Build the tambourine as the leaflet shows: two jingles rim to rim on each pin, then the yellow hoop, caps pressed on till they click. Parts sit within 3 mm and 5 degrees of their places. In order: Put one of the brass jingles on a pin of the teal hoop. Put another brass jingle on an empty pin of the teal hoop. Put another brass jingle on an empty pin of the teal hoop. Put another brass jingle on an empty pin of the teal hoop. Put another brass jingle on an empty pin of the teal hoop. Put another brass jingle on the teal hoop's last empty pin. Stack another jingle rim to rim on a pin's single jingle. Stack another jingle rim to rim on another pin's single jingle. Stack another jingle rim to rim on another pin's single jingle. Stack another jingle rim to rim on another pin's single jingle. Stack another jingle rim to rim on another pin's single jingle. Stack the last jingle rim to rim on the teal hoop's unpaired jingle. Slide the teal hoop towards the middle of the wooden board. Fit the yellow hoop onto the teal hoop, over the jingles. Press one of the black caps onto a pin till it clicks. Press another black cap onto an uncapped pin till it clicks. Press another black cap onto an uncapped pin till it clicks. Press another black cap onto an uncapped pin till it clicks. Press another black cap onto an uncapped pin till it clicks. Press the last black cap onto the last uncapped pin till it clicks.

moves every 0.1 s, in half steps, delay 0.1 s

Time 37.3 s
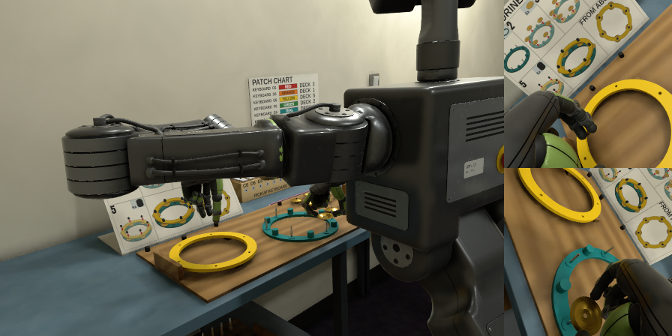C513 R542599501499600500403499523024t516520607i517573608m506544567r490542559l478541554e634535529 L471579465500600500552500414038t515479624i524427625m507427625r490460566l479461560e450527374

hold
hold
R502504498
R502508498
R502510498
R502510498
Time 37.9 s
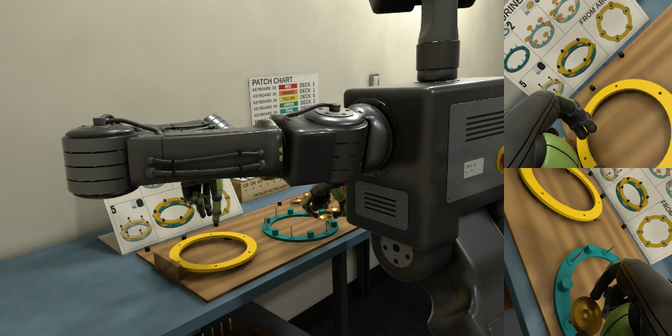C513 R543600500499600500403499523024t516520607i517573608m506544567r490542559l478541554e634536529 L471579465500600500552500414038t515479624i524427625m507427625r490460566l479461560e450527374

R502514498
R502516500
R502520500
R502522500e494506499
R502522498e494508499
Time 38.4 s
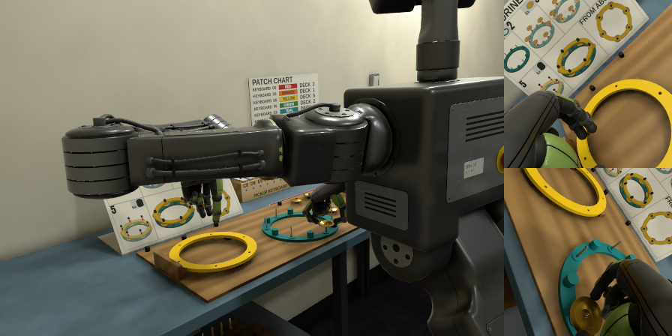C513 R543605500499600500403499523024t516520607i517573608m506544567r490542559l478541554e634539528 L471579465500600500552500414038t515479624i524427625m507427625r490460566l479461560e450527374

R502518498
R502510500
hold
R502498500
hold
Rt500503499i500497499
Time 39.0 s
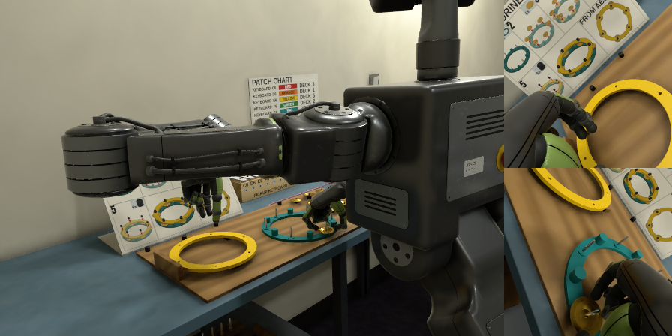C513 R542609500499600500403499523024t516520607i517573608m506544567r490542559l478541554e633541528 L471579465500600500552500414038t515479624i524427625m507427625r490460566l479461560e450526374

Rt500501500i500499500
R502494500t500499500i500501500
R502486500t499497500i500503500
R502476502500502500500t498496501i500505500
R503456516500508500500t500497500m500500502r500499501l500500501
R502440534500516500500m500499504r500498503l500499503
R502452562500522500500m500499505r500498503l501498503
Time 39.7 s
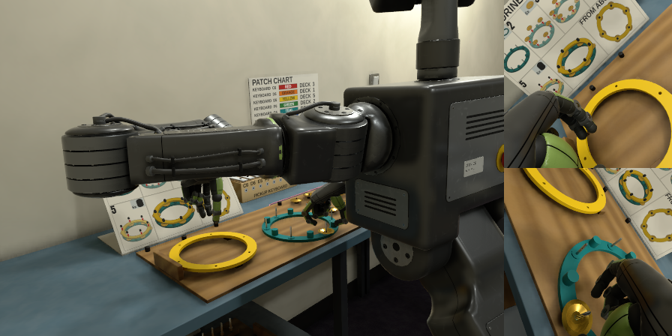C513 R542604502499600500403499525029t515516608i516577608m506544567r490542559l478541554e634538528 L471579465500600500552500414038t515479624i524427625m507427625r490460566l479461560e450526374

R504476585500524498500m500500505r500498503l501499504
R504490597500524500500r500500502l501499502e516482497
R502496599500524500500m500500502r500500502l500500502
R504498599500526500500r500500502
R502498597500524500500m500500501r500500502l500500501
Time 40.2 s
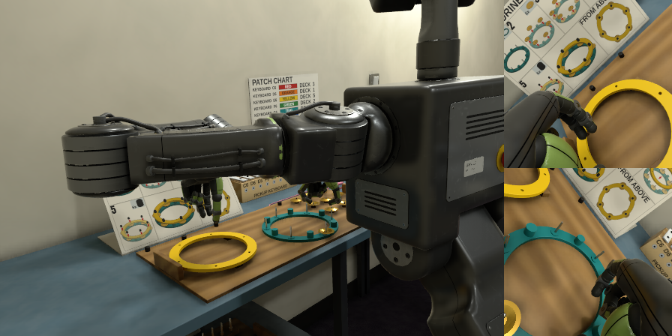C513 R543597524500600500411500546030t516516607i516578608m506544573r490540564l479539558e638532528 L471579465500600500552500414038t515479624i524427625m507427625r490460566l479461560e450526374

R502498597502524500500
R502500597502524500500r500501501
R503506595502526502500e482502503
R502518589502524502500e480508503
R502542564500522500500e472518505
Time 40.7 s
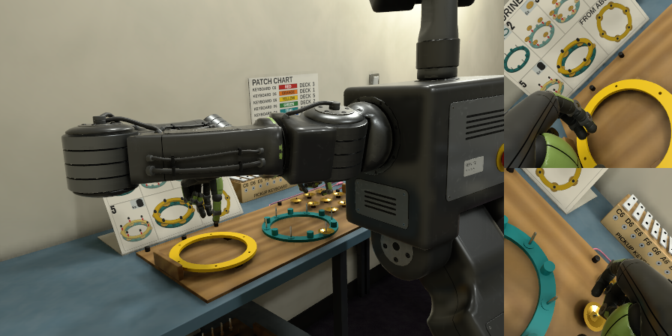C513 R543598551500600500424500565030t516516607i516578608m506544574r490540566l479539559e636532528 L471579465500600500552500414038t515479624i524427625m507427625r490460566l479461560e450526374

R502560534500520500500 Le500502502
R502542514
R503520504502504502500
R502510498
hold
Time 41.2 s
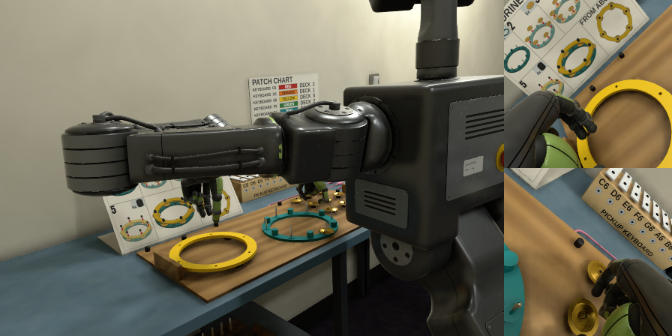C513 R543608561500600500433500575030t516516607i516578608m506544574r490540566l479539559e632537529 L471579465501600500552500414038t515479624i524427625m507427625r490460566l479461560e450526374

hold
hold
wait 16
R502500500t501505500i501491500
R504502499
Rt500505499i500495499
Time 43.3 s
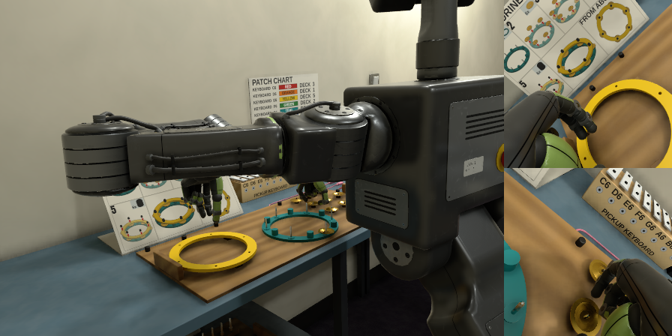C513 R543609560499600500434500575026t516518607i517574608m506544574r490540566l479539559e631537529 L471579465500600500552500414038t515479624i524427625m507427625r490460566l479461560e450526374

Rt500500499
Rt499502499i500497498m500500499r500500499
Rt500503499i501495498m500500497r500500497l500501498
Rl501500497
Rm500500497r500500497
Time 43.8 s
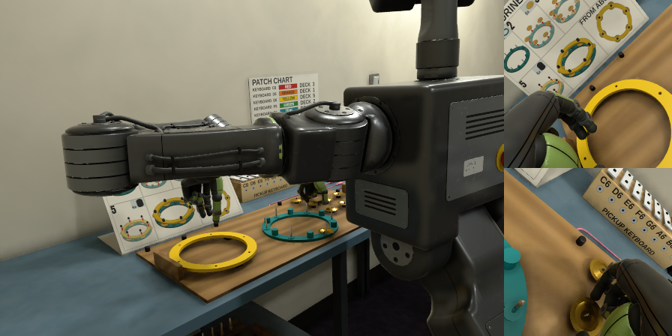C513 R543609560499600500434500575024t517519607i517572607m506544572r490540564l479539558e632537529 L471579465500600500552500414038t515479624i524427625m507427625r490460566l479461560e450526374

Rm500500497r500500497l501500498
Rm500500497l500500498
R502494498m500500497r500500497l500500498
R502490498
R502486500t499503499m500500497r499501498l500501498
